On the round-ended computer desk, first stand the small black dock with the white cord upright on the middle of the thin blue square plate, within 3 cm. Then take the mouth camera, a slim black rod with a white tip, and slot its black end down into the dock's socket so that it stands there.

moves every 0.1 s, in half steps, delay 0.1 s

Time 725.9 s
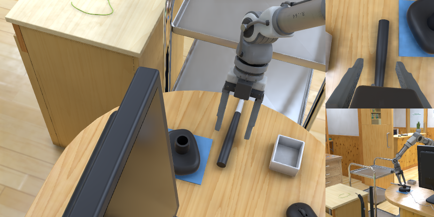C554 R541713385486591461406500534056e593598364

R500508500
hold
hold
R500500500500500500460
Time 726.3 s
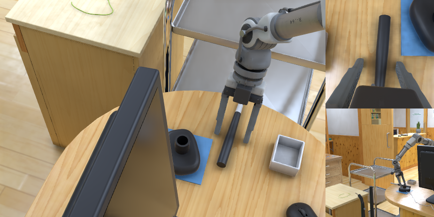C554 R541716385485591461406500535056e592600365

R500500500500500500460
R500500500500500500460
R500500500500500500463
hold
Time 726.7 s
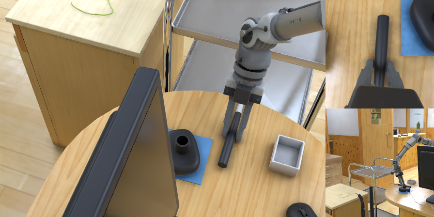C554 R541716385485591461406500535020e592600365

hold
R500486500
R500464500502498500500
R498446500508494501500
R498442498518490504500
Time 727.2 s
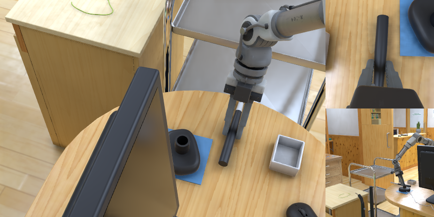C554 R541713385485591461406500534019e593597364

R498448498522490504500
R498458498520490504500
R500476500512494501500
R500490500
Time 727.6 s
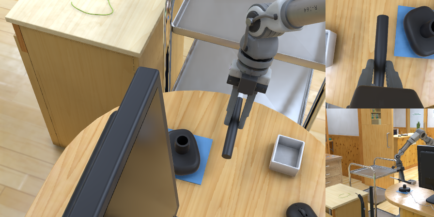C554 R541703385485595472404493528019e595587356

R500498500502500500500
hold
hold
hold
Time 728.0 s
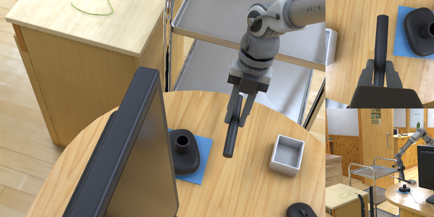C554 R541701385485596475404492526019e596586354

Re490510481
Re483520463
Re480528454
Re480532456
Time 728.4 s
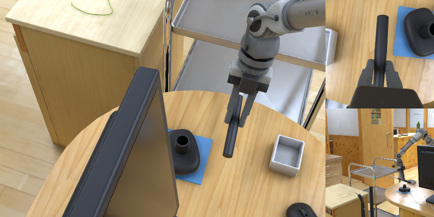C554 R541701385485596475404492526019e594588351

Re480534456
R498498498504498502500e486526455
R494494501512498505500e496508456
R490490501523496508500
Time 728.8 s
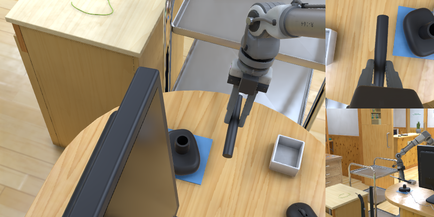C554 R540701385485596476404491525019e590594341

R486486499531494509500
R484484497535492511500
R484480499537492511500
R484480499537492513500
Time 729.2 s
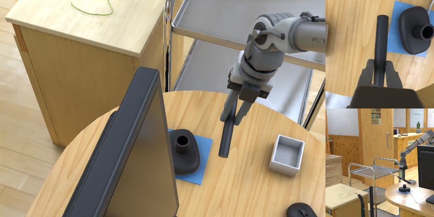C554 R537698385479598496404480518019e592591330

R484480499537492513500
R484480499539492513500
R482478500539492513500
R482478498539492513500
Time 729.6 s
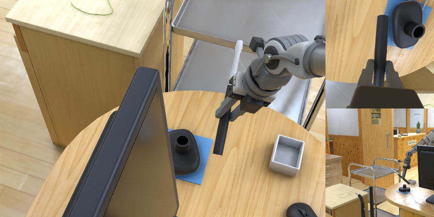C554 R534694385470593521405468505019e596588317

R482478498537492513500
R482478498537492513500e518506448
R482476498537490511500
R482476496539488509500
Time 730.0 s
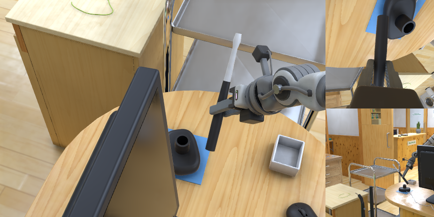C554 R530690385461582542408461490019e600588306

R479476494539488507500e513508467
R475476488536486503500e512522457
R471474484536482499500
R469474485536480497500
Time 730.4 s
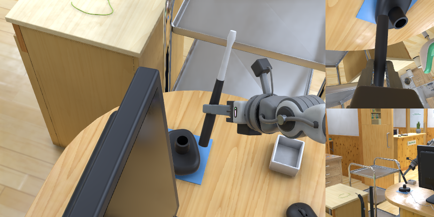C554 R526685383454567558411464472019e602590298

R468476483536480495500e506524471
R466476481536480493500e503510486
R466476481535480491500e501504494
R466478481534482493500e500502500
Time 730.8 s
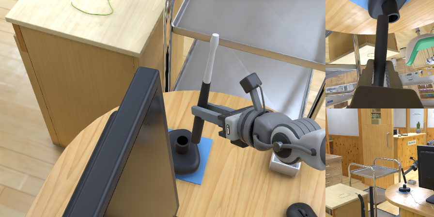C554 R519680380448554566415477452019e603594292

R468484479532482493500e498508498
R470492482530482493500e496514496
R477508486524486494500e491528493
R483518489516490497500
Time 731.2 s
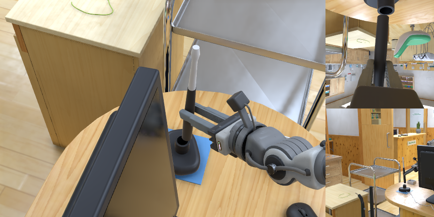C554 R513677376442543570421494438019e603595292

hold
R498504498502498500500
hold
hold
R500504502
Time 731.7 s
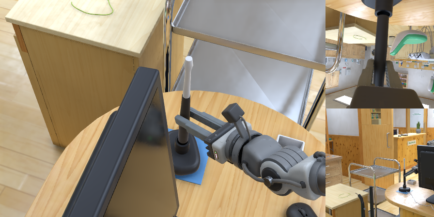C554 R511679375440540570423498436019e602599291

R498506502
R498508502
R500506500
R500508502
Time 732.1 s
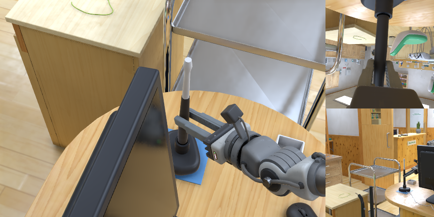C554 R511681376441540570423498436019e601600291

R498510502
R498512502
R500508500
R500504500
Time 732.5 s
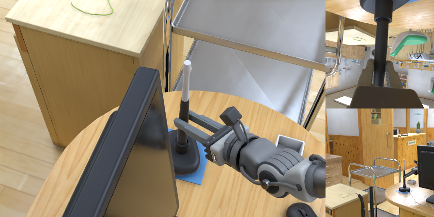C554 R511683376441540570423498436019e601602291

hold
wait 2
R500512500
R500524500
R500530502
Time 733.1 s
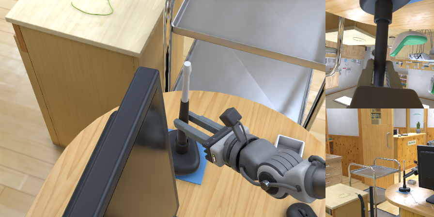C554 R511684376440540570423498436019e600603291

R500526500
R500518500
hold
hold
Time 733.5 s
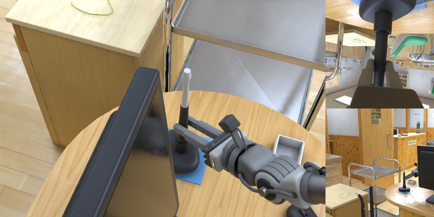C554 R511688376440539570423498436019e599606292

R500508498500500498537
hold
hold
hold
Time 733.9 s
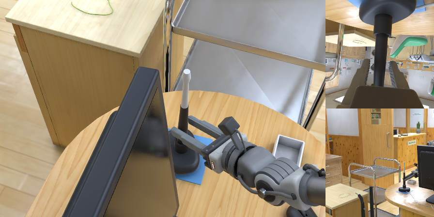C554 R511689376441539570423499436040e599607291

R500500500
hold
R504498498
R517486483
R531470463e524444494
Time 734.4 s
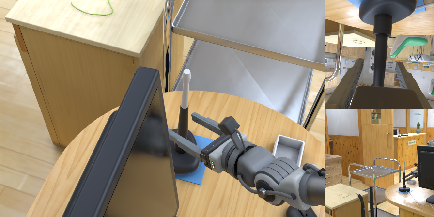C554 R511689376441539570423499436056e599607291

R546454446e531408509
R551446443e536392523
R546450448e534406525
R535462461e526432524
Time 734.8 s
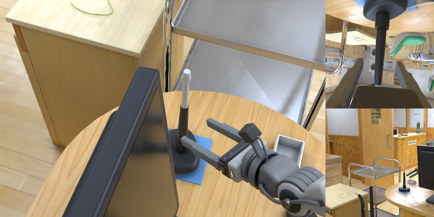C554 R519681366440539570423499436056e605591292

R518478480
R507492493
hold
hold
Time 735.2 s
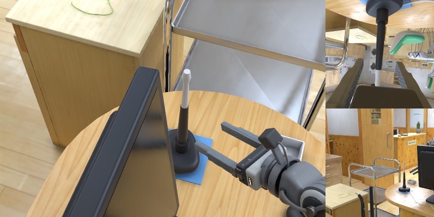C554 R524675361441539570423499436056e609582295

hold
hold
hold
hold
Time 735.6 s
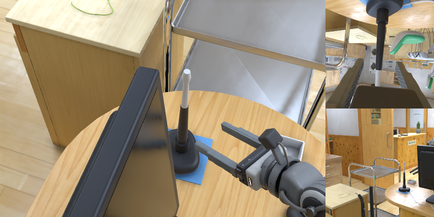C554 R524676361441539570423499436056e609582295

hold
hold
hold
hold
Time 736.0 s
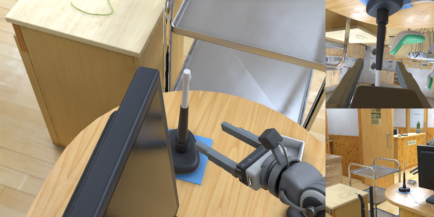C554 R524676361441539570423499436056e609582295

done
